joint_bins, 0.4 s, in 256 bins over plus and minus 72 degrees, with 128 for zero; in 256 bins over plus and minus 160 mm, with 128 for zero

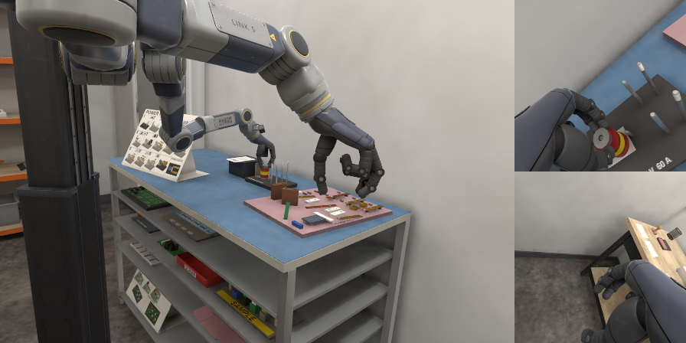R joints 65 97 -94 113 64 -60 58, 492 -241 257, 1 0 -100, 100 0 1, 49, tips 15 14 125, 24 79 126, 6 78 125, -10 40 66, -21 40 60. L joints 90 42 -49 68 38 -60 -12, 384 660 79, 0 1 -100, -82 -57 -1, 24, tips 15 -29 124, 24 -66 125, 6 -69 125, -10 -40 66, -21 -39 60. Torso joints 701. Base. Camera 344 -817 428, 1 97 -25, 100 0 4

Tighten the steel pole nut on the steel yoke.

128 128 128 128 128 128 128 131 128 128 128 128 128 128 128 128 128 128 128 128 128 128 128 117 151 135 83 181 106 32 3 132 99 114 125 144 122 127 143 121 128 128 126 129 128 125 128 128 128 128
